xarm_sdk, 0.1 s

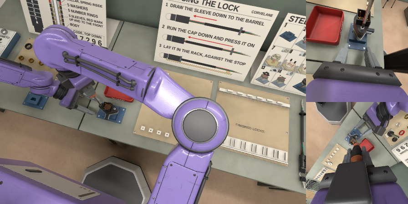R 393 71 234, 0 2 -100, 52 86 1, 30. L 392 112 34, 6 -76 -64, -100 -8 0, 50. Base. Camera 218 -217 787, 34 13 -93, 34 -94 0
right.set_servo_cartesian([392.7, 71.3, 234.4, 179.2, -0.8, 148.8])
right.set_gripper_position(272)
left.set_servo_cartesian([391.6, 112.3, 33.6, -179.7, -50.1, -85.8])
left.set_gripper_position(449)
base.move(0.0, 0.0, 0.0)

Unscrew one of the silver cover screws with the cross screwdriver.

right.set_servo_cartesian([392.9, 70.4, 232.3, 179.2, -0.8, 186.8])
right.set_gripper_position(1)
left.set_servo_cartesian([391.6, 112.2, 33.6, -179.7, -50.1, -85.8])
base.move(0.1, 0.0, 0.0)
